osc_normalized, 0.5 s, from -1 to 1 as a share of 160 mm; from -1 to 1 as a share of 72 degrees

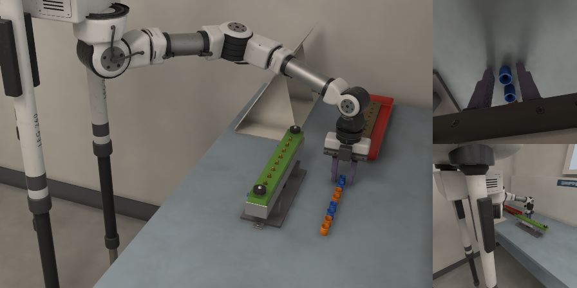R 828 192 17, 1 0 -100, 100 0 1, 34. Base. Camera 921 -1127 797, -29 83 -47, 94 34 3

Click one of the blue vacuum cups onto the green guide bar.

[0.001, 0.001, 0.084, 0.000, 0.000, 0.000, 1.00, 0.000, 0.000, 0.000]
